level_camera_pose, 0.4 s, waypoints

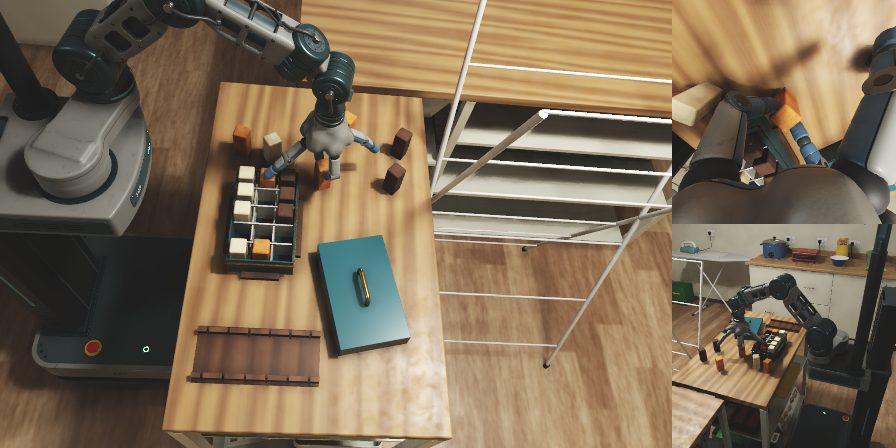R 64 933 675, 0 100 0, 35 0 -94, 30, tips 0 -24 158, 122 0 139, 0 25 157, -125 0 137. Base. Camera 1011, 9 87 49, 100 -10 0
R516733419500600500535500406030t500500500i500500500m500500500r500500500 B500500500

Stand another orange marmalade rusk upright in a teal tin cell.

R513716416500600500525500403029t500499499i504500496m500498501r499500499
